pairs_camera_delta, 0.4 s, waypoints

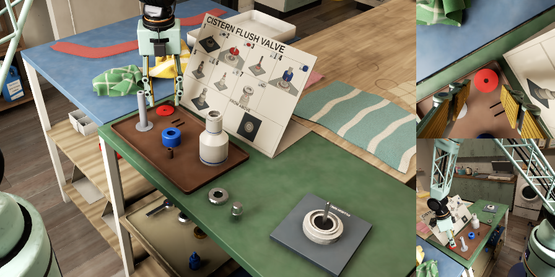R -137 -129 1352, 0 79 61, 100 -4 5, 64. Camera 793, 0 -79 -61

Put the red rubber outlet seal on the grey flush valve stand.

position x=+0 y=+29 z=+22 rotation rx=+0.5 ry=-1.2 rz=-0.9
